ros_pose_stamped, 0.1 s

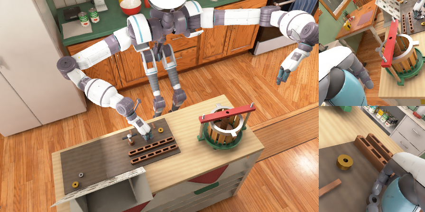R 631 -374 12, 0 0 -100, 93 38 0, 9, tips 24 36 133, 26 77 135, 9 54 92. L 793 366 357, 0 0 -100, -46 89 0, 23, tips 22 -28 153, 22 -88 155, 9 -54 92. Base. Camera 1396 -500 1252, -60 18 -78, 36 93 -6
right_pose: {position: {x: 0.6310, y: -0.3737, z: 0.0119}, orientation: {x: 0.558, y: 0.830, z: 0.002, w: 0.001}}
right_gripper: {position: 0.0093}
right_thumb: {thumb_x: 0.0240, thumb_y: 0.0359, thumb_z: 0.1330}
right_index: {index_x: 0.0265, index_y: 0.0768, index_z: 0.1352}
right_middle: {middle_x: 0.0087, middle_y: 0.0545, middle_z: 0.0919}
left_pose: {position: {x: 0.7926, y: 0.3660, z: 0.3566}, orientation: {x: 0.239, y: -0.971, z: 0.001, w: 0.001}}
left_gripper: {position: 0.0226}
left_thumb: {thumb_x: 0.0217, thumb_y: -0.0280, thumb_z: 0.1530}
left_index: {index_x: 0.0224, index_y: -0.0881, index_z: 0.1547}
left_middle: {middle_x: 0.0089, middle_y: -0.0539, middle_z: 0.0924}
base: {forward: 0.0000, left: 0.0000, turn_left: 0.000}

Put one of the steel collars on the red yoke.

right_pose: {position: {x: 0.6311, y: -0.3737, z: 0.0117}, orientation: {x: 0.558, y: 0.830, z: 0.002, w: 0.001}}
right_gripper: {position: 0.0048}
right_thumb: {thumb_x: 0.0250, thumb_y: 0.0399, thumb_z: 0.1320}
right_index: {index_x: 0.0275, index_y: 0.0728, index_z: 0.1342}
right_middle: {middle_x: 0.0087, middle_y: 0.0545, middle_z: 0.0879}
left_pose: {position: {x: 0.7926, y: 0.3658, z: 0.3565}, orientation: {x: 0.239, y: -0.971, z: 0.001, w: 0.001}}
left_gripper: {position: 0.0223}
left_thumb: {thumb_x: 0.0220, thumb_y: -0.0275, thumb_z: 0.1530}
left_index: {index_x: 0.0224, index_y: -0.0880, index_z: 0.1546}
left_middle: {middle_x: 0.0089, middle_y: -0.0540, middle_z: 0.0926}
base: {forward: -0.0001, left: 0.0000, turn_left: 0.000}
